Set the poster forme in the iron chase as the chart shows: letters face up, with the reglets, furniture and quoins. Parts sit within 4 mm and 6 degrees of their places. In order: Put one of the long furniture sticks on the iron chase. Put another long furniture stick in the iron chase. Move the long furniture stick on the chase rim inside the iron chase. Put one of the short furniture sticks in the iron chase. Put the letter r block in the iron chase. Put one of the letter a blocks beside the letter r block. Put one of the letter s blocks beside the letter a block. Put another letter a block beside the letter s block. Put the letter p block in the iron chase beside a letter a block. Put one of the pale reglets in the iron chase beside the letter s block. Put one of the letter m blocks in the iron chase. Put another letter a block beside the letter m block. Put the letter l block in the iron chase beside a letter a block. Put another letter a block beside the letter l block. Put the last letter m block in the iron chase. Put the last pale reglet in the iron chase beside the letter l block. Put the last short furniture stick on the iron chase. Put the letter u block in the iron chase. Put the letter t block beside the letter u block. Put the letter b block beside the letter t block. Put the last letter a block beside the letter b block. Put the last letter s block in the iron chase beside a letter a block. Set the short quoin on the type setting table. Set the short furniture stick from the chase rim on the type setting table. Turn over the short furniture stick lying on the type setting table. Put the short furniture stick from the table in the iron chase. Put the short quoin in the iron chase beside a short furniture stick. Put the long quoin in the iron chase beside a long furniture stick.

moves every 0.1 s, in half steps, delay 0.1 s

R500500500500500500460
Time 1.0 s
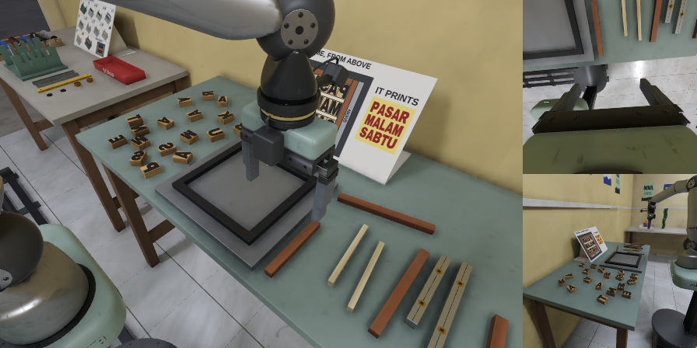C540 R504575330500600500574500433110e416497323

R508506499500500500460
R523518499500500500460
R540532499500500500460
R555546497500500500468
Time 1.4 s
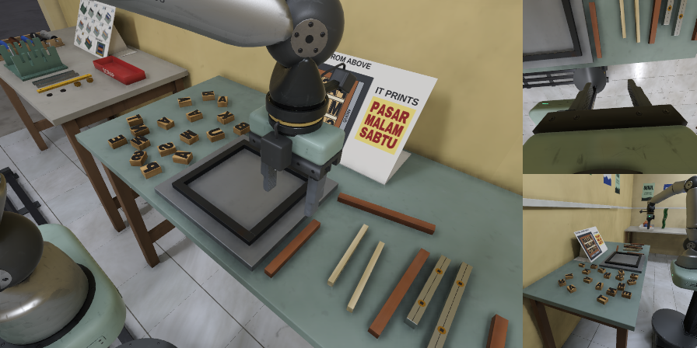C540 R507578330500600500574501433050e419497325

R566556497
R573562498500502500500
R576564497
R578564496
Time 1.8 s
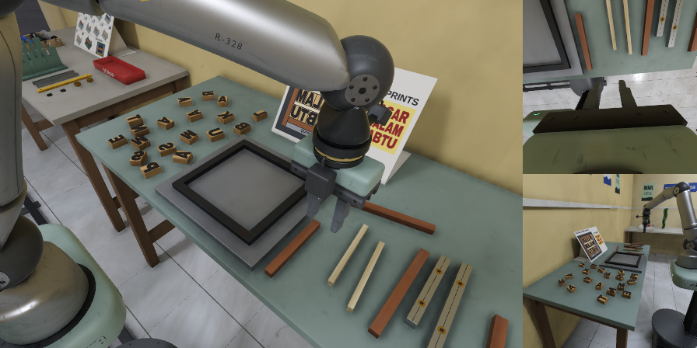C540 R522591330499600500573501432033e434503330

R578566494
R577568492
R575572493501502497500
R571572495
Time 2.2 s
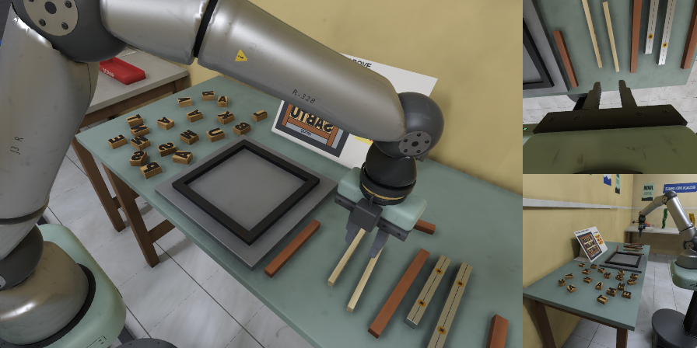C540 R540606328499600500573501432033e453514333

R571572495
R571574495
R565572495
R555566497
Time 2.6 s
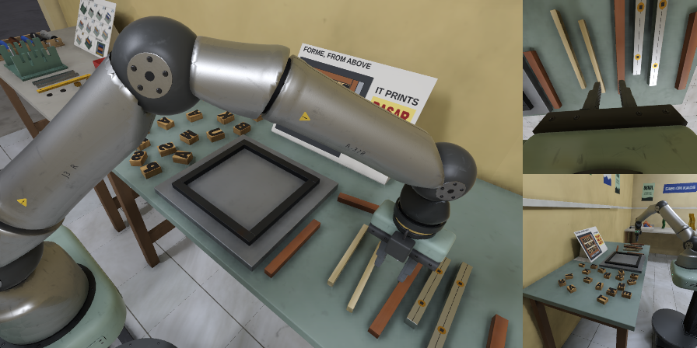C540 R555622327499600501573501431033e470529334

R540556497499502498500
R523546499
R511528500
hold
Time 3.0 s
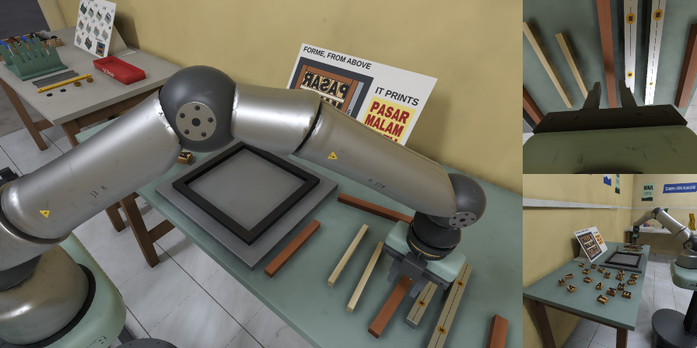C540 R563634327499600500572501431033e479541333

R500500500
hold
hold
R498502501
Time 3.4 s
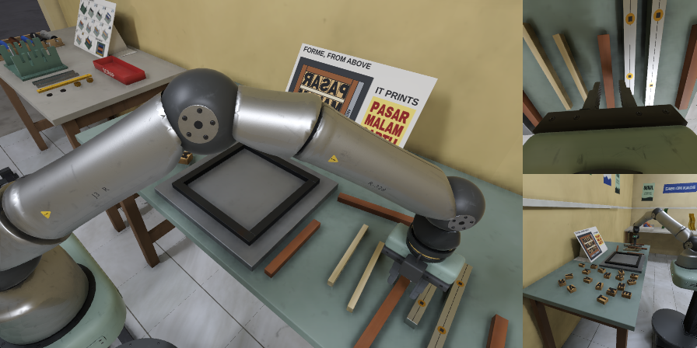C540 R563635327500600500572500431033e479542333

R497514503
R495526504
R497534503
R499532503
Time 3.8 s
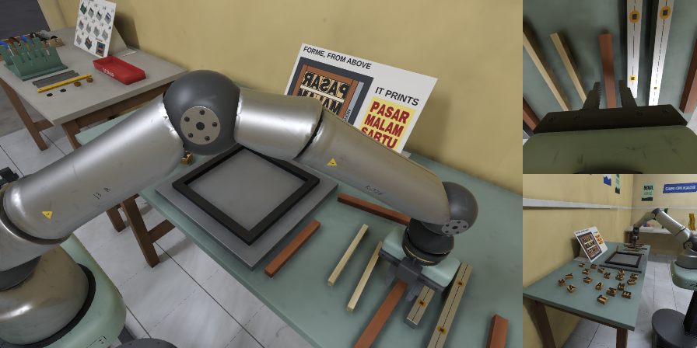C540 R562639327500600500572500431033e480543333

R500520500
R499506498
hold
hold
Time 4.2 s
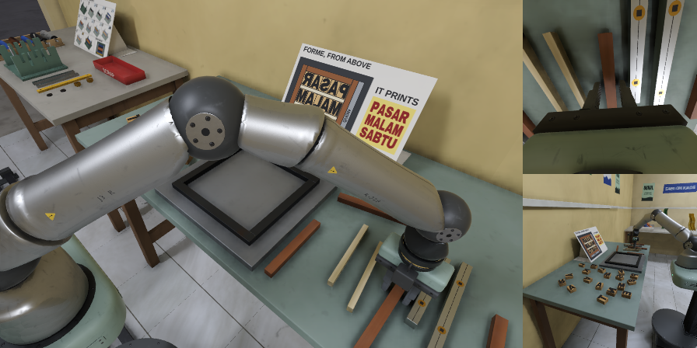C540 R562642327500600500572500431033e481545333

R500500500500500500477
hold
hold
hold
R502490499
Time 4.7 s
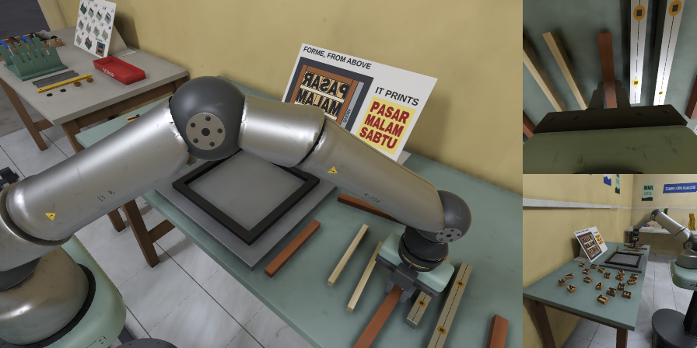C540 R562642327500600500572500431019e481545333

R502472499
R495456504
R484448513
R465452531
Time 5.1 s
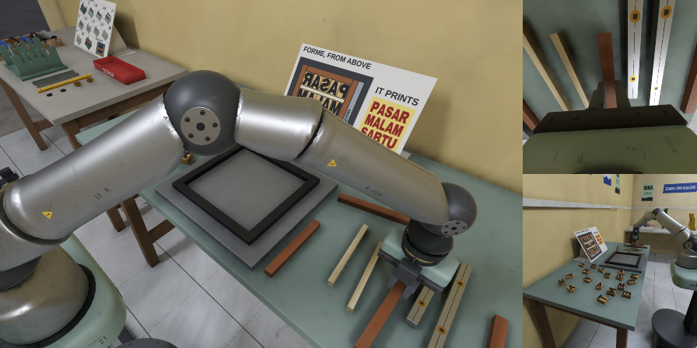C540 R562637328500600500572500431019e479542333

R443462551
R428476568
R424486574502500499500e445448540
R425494576
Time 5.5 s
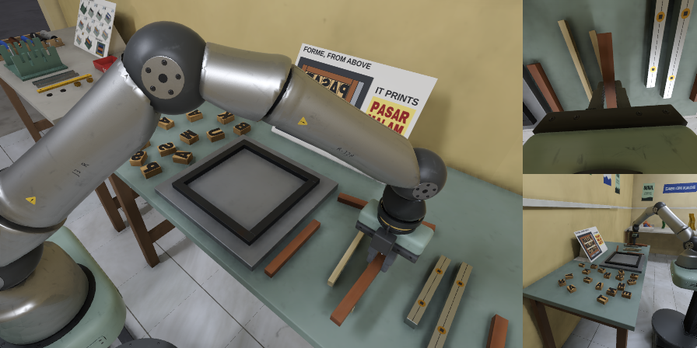C540 R551628338500600500572500431019e469530339

R425498576
R427500575500498500500
R426500573
R426500572503498501500
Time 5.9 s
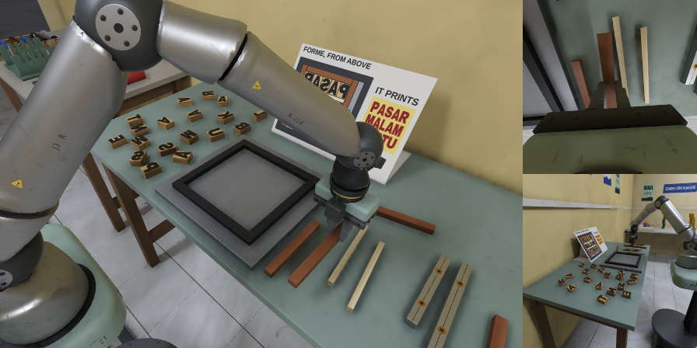C540 R534628355501600501572500431019e457520346

R426500572
R424500572
R424500572500500500500
R426498572
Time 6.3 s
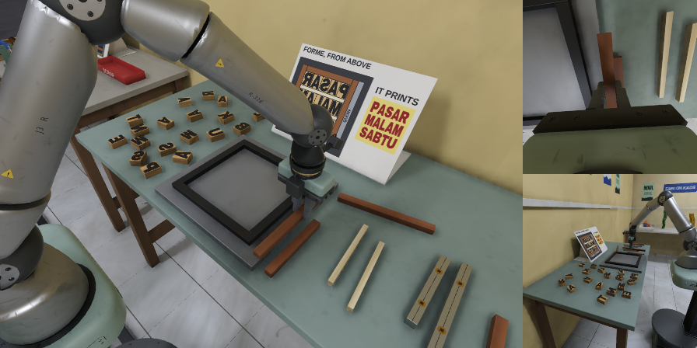C540 R517628371501600502573501432019e446514351

R425498570502498499500
R425500570
R423500570
R424500574
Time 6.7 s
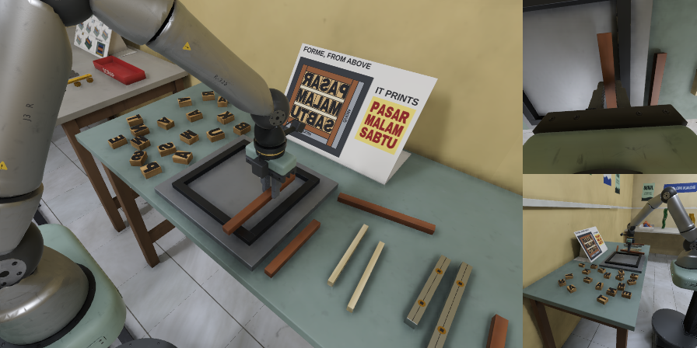C540 R499628387502600503573501432019e436511355

R424498574502498499500e454494525
R426498573e454494525
R424498572e462498522
R427500571
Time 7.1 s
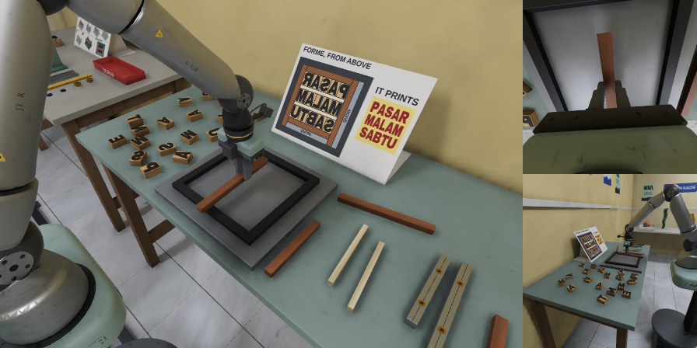C540 R482628403503600504574501433019e426509360

R433502564502500499500
R449508549
R465514531
R480514519500498500500
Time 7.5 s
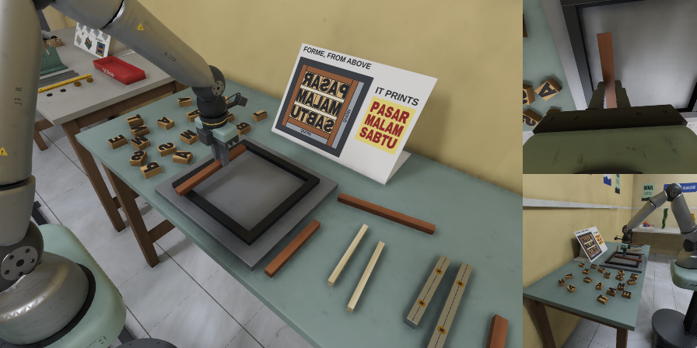C540 R468628417503600505574501433019e419510365

hold
hold
hold
hold
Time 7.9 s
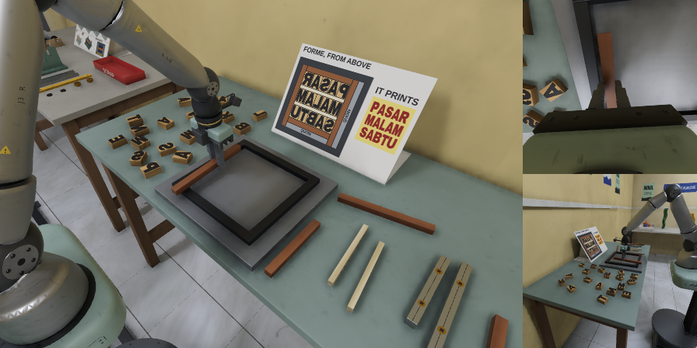C540 R465630419503600505574501433019e419510367

R500514496498502501500
R500524494496502502500
R496518491
R491508489500500500500
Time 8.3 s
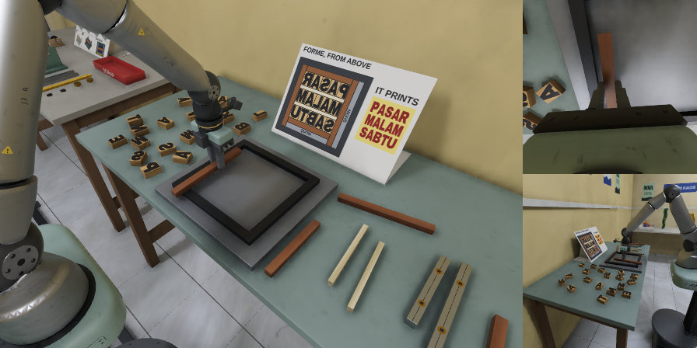C540 R465633418502600503574500433019e420512368

R493506492499500503500
R497508499497500503500
R501510502497500503500
R502510504496500502500
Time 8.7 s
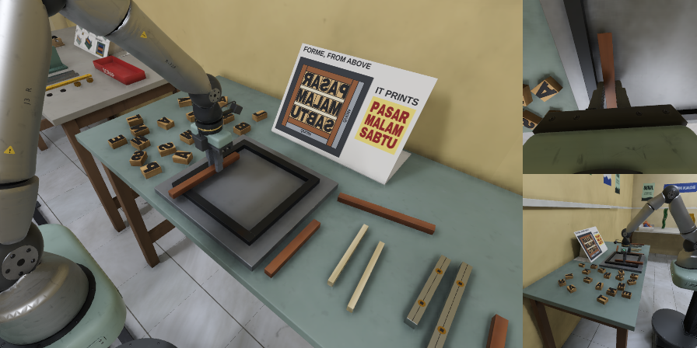C540 R464634417499600500574501432019e420512369

R502512504
R504514505502500499500
R503512503
R503514503501500497515
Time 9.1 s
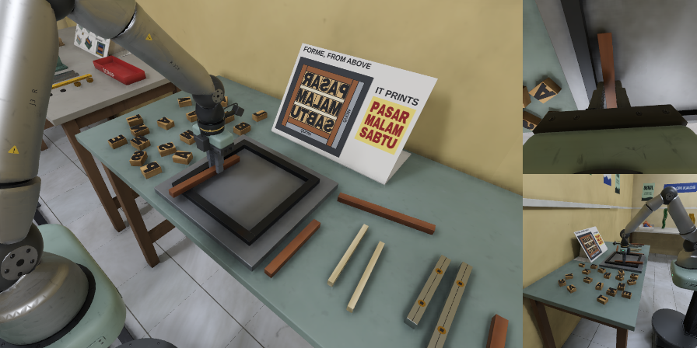C540 R464635417497600498574500432019e422514371

R501514502501500497505
R501512502
hold
R500496500
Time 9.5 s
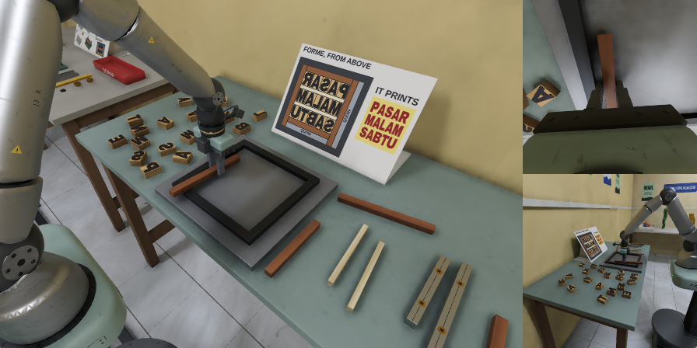C540 R464637418498600498574500432024e422515372

R500486500
R502476499
R514480492
R525490483
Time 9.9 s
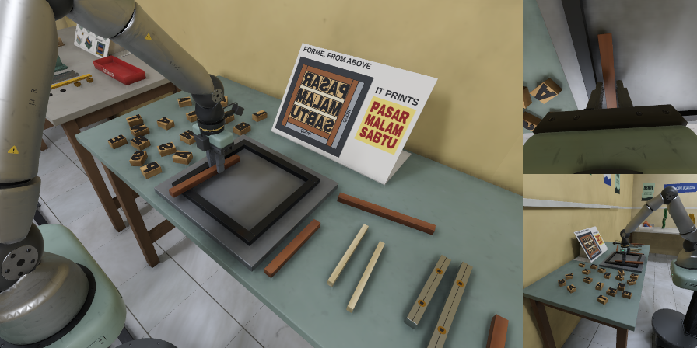C540 R464634417498600498574500432024e421513370

R532496478
R533502480
R521516489
R506526498
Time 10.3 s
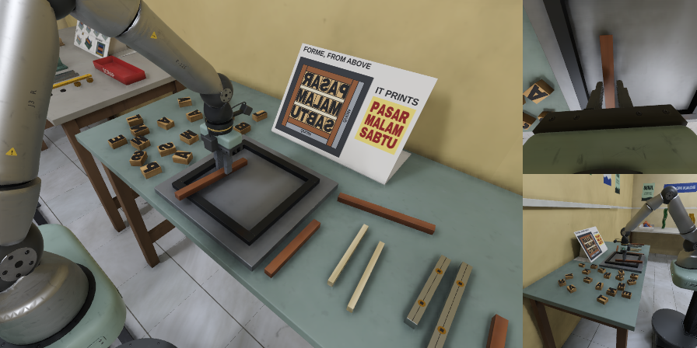C540 R471633413498600498574500432024e424513368

R489520509
R479508517
R478500520
R485498515
